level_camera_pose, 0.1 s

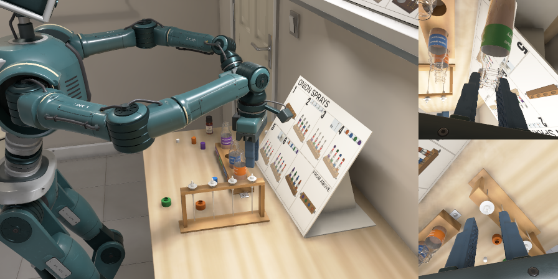R 82 549 1012, 0 100 0, -34 0 -94, 27. L 101 540 1339, 34 74 -58, 94 -26 22, 21. Base. Camera 1575, -2 44 90, 100 4 0
R520637503500600500466500406027 L525635585534574442594474522021 B500500500

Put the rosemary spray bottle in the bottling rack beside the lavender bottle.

L514634578507564424600493504000
